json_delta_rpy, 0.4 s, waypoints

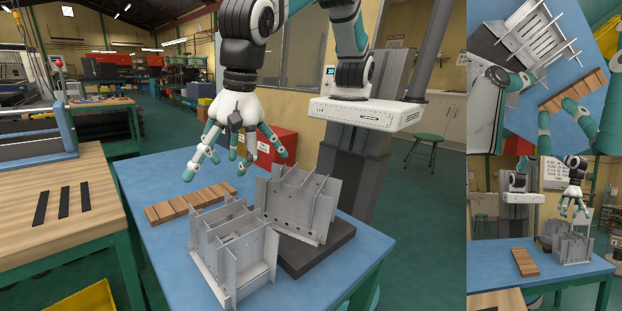R 726 94 244, 2 -12 -99, -9 -99 11, 49, tips 0 -33 147, 113 -36 129, 19 27 147, -19 26 146, -113 -36 129. Base. Camera 979 422 427, -57 -73 -38, -79 62 0

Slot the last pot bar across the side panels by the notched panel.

{"arm": {"position": {"x": -59.0, "y": -7.2, "z": 18.0}, "rotation": {"roll": 0.2, "pitch": 0.9, "yaw": 0.6}, "grip": 0.32, "thumb": {"thumb_x": 0.0, "thumb_y": -0.2, "thumb_z": 0.0}, "index": {"index_x": 0.2, "index_y": -0.2, "index_z": -0.3}, "middle": {"middle_x": 0.1, "middle_y": 0.4, "middle_z": 0.0}, "ring": {"ring_x": -0.3, "ring_y": 0.2, "ring_z": 0.0}, "little": {"little_x": 0.4, "little_y": 0.2, "little_z": 0.3}}, "base": {"forward": 0.1, "left": 0.5, "turn_left": -0.1}}
